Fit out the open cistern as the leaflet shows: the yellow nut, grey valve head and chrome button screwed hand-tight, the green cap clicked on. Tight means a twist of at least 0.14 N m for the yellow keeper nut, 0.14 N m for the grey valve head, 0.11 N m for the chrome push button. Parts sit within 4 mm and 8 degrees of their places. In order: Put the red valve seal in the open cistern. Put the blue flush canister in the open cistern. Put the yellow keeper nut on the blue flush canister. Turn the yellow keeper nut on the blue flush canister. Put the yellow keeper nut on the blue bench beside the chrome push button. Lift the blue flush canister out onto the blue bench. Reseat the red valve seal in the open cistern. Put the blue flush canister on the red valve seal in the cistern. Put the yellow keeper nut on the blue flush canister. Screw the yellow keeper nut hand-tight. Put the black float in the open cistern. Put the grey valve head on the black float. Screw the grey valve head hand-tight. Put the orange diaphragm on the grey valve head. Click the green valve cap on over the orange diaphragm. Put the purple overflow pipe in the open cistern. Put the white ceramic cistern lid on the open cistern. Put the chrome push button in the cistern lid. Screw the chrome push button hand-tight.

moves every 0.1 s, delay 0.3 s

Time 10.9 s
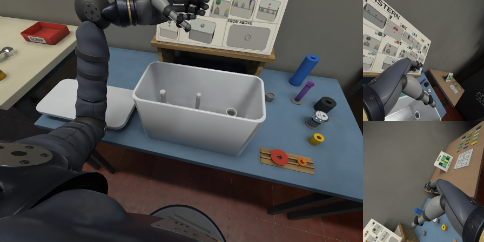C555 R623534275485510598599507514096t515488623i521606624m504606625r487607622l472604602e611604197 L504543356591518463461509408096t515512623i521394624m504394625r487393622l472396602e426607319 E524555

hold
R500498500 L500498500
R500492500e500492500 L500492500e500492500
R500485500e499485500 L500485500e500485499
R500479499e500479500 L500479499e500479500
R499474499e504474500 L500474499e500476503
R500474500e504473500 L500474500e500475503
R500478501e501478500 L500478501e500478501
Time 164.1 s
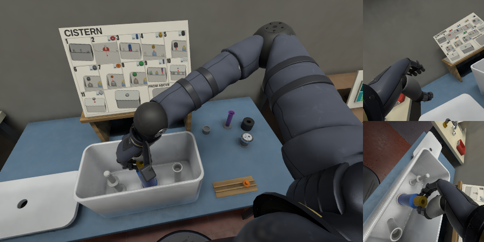C550 R465618310522597512403521511026t515526624i524568625m506567625r490541558l479541553e544545344 L369578276512581558509557419065t515494624i521414626m504413626r487413622l473413610e387577157 E474549

R500500502500554499500
R501500502500554499500t501517495r500502499e468507495
R501500502500553500500e473507495
R501500502500553499500e474495494
R502500501500554499500e476489493
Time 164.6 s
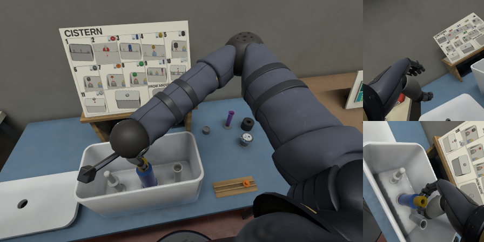C550 R465619310522597488456521588026t515526624i524568625m506567625r490542556l478542551e528550343 L369578276512581558509557419065t515494624i521414626m504413626r487413622l473413610e387577157 E474549

R502500501500553500500e482495494
R502500501500547500500e489494496
R502500500499538500500e493494497
R501500500499523500500
R501500500499509500500
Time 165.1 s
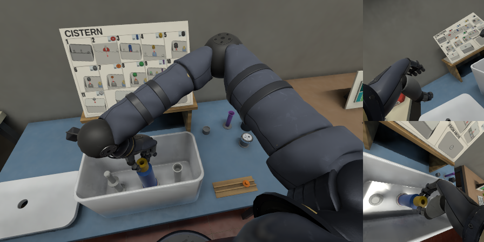C550 R465619310503597475546521586026t515526624i524568625m506567625r490543556l478542551e518548340 L369578276512581558509557419065t515494624i521414626m504413626r487413622l473413610e387577157 E474549

hold
R500500500500500500500
hold
Rt501514496i499493498m500494498
R500500500500498500500t501505499i499497499m500498499
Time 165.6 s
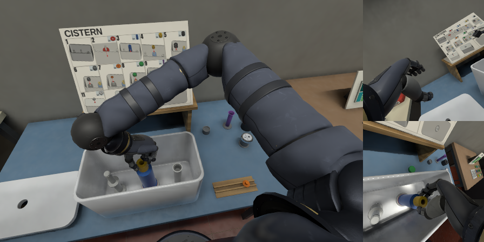C550 R465619310498597475563521575026t515526624i524568625m506567625r490543556l478542551e517547339 L369578276512581558509557419065t515494624i521414626m504413626r487413622l473413610e387577156 E474549

R500500500500496500500t500499500i500501500m500501500
R500500500499492500500t500498500i500502500m500502500
R500500500499486501500t500497500i500503500m500503500
R499500500500471501500t500496500i500504500m500504500
R498500500500455500500t500495500i500505500m500506500r500499502l500499501e506490501
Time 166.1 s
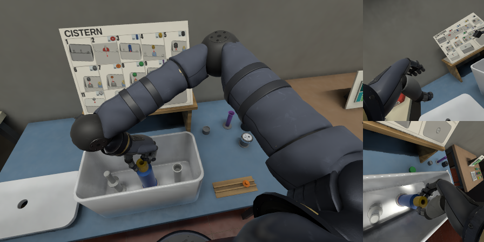C550 R465619310500597475558521579030t515524624i524570625m506569625r490543556l478542551e517547339 L369578276512581558509557419065t515494624i521414626m504413626r487413622l473413610e387577157 E474549

R498500499500446500500r500498506l501498505
R499499498500445500500r500499504l500498504e516488503
R500499498500445500500r500499503l501498504
R499500498500445500500r500498504l500499504e526490505
R500500498500444501500
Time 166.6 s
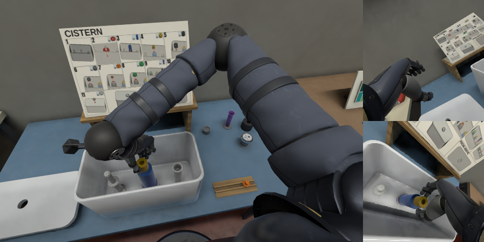C550 R465619310518597482485521597042t515519624i524575625m506575625r490541560l479540555e522542340 L369578276512581558509557419065t515494624i521414626m504413626r487413622l473413610e387577157 E474549

R500500498500444501500r500500502l500500503e533493504
R501500498500445500500r500500502
R501500498499446500500
R501500499499449500500r500500501e524490499
R501499500499453501500r500501501e515482496
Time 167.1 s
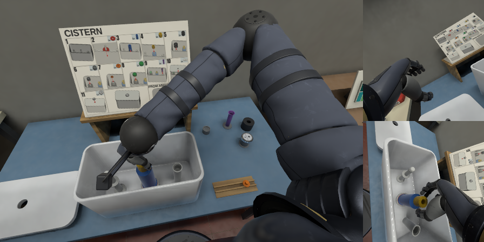C550 R465619309525597506409521536042t515518624i524575625m506575625r490540565l478539559e537538342 L369578276512581558508557419065t515494624i521414626m504413626r487413622l473413610e387577157 E474549

R501499499499456501500
R501500499499459500500
R501500500500461500500
R501500501500459500500e508528506
R502500500500457500500e511550509
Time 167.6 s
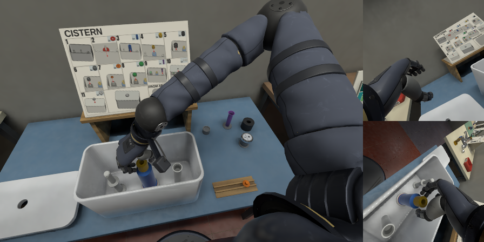C550 R465619309512597523414521454042t515518624i524575625m506575625r490540566l478539560e544532341 L369578276512581558509557419065t515494624i521414626m504413626r487413622l473413610e387577157 E474549

R503501500499456500500e503552506
R502501501499458500500
R501500501500464500500
R500499500500479500500
R500500499500493500500
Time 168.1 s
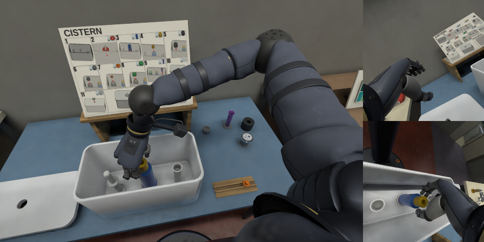C550 R465618309493597524470520407042t515518624i524575625m506575625r490540566l478539560e546550344 L369577276512581558509557419065t515494624i521414626m504413626r487413622l473413610e386577156 E474549

hold
hold
R500500500500502500500t500505500i500495500m500495500
R499500500500503500500t500512500i500488500m500488500
R500500500501503500500t500512500i500488500m500488500
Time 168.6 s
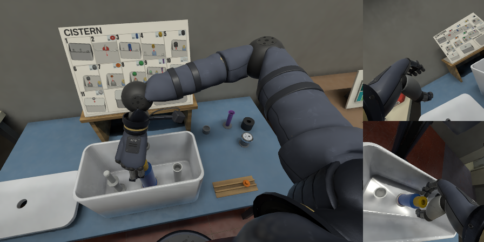C550 R465618309488597522488520403042t515518624i524575625m506575625r490540566l478539560e544552344 L369577276512581558508557419065t515494624i521414626m504413626r487413622l473413610e386577157 E474549

R500500500501504500500i500490500m500490500
R500500501500507500500t501510497i498496498m500498498r500500499l501500499
R500500501500513500500t503522493i498492497m500494496r500500497l501500497
R499501501500528500500t504530489i497487495m500489494
R499500500500542500500t503520493i498489496m500491496r500500497l501500497
